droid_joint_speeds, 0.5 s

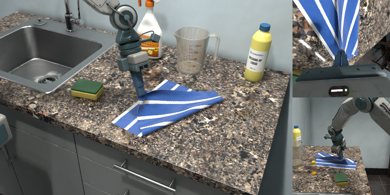R joints 11 44 -38 98 6 39 -15, 440 -403 71, -18 -33 -93, -45 -81 38, 2. Torso joints 592. Camera -245 -777 614, 72 37 -59, 46 -89 0

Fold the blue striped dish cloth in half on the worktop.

[-0.15, -0.24, -0.04, 0.78, -0.28, -0.77, -0.25, 0.98, 0.000]
